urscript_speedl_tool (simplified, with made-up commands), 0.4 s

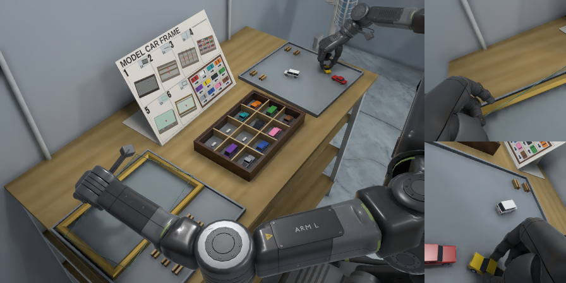R 444 838 1252, 0 100 0, -99 0 -17, 6, tips 15 32 124, 15 63 125, 7 43 74, -10 40 66, -21 39 59. L -280 772 581, 18 95 25, 82 0 -57, 55, tips 15 1 124, 15 -94 125, 6 -44 74, -10 -40 66, -22 -39 60. Base. Camera 868, -1 71 71, 100 1 0

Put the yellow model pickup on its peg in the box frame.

right: speedl(in_tool([0.002, 0.004, -0.051, 0.00, 0.00, 0.00]), a=5)
right: rq_move(255)
right: set_thumb([0.001, 0.019, -0.007])
right: set_index([0.002, -0.017, -0.006])
right: set_middle([0.000, 0.000, -0.010])
right: set_ring([0.000, 0.000, -0.010])
right: set_little([0.002, 0.000, -0.010])
left: speedl(in_tool([0.000, 0.000, 0.000, 0.00, 0.00, 0.00]), a=5)
left: rq_move(110)
left: set_thumb([0.000, 0.000, 0.000])
left: set_index([0.000, 0.000, 0.000])
left: set_middle([0.000, 0.000, 0.000])
left: set_ring([0.000, 0.000, 0.000])
left: set_little([0.000, 0.000, 0.000])
set_base([0.000, 0.000, 0.000])
